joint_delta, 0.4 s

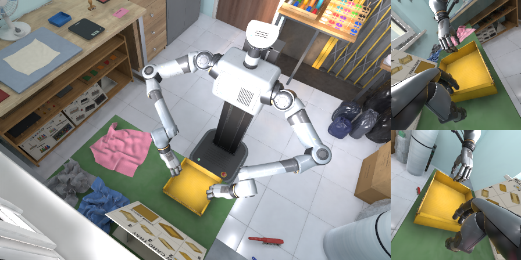R joints 44 60 -59 111 77 -46 -16, 532 -103 72, 1 0 -100, 36 93 0, 46, tips 17 15 124, 26 78 125, 6 77 124, -15 79 121. L joints 37 68 -52 112 85 -46 -26, 528 168 72, 2 -1 -100, -38 93 -1, 46, tips 17 -15 124, 26 -78 125, 6 -77 124, -15 -79 121. Torso joints 658. Base. Camera 959 192 1274, -49 -23 -84, -53 84 8

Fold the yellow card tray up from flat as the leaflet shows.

R506563515590444489655518t500492500i501508500m500511501r499508500 L510562507594435505674517t500508500i501492500m500490501r499492500 B500500500
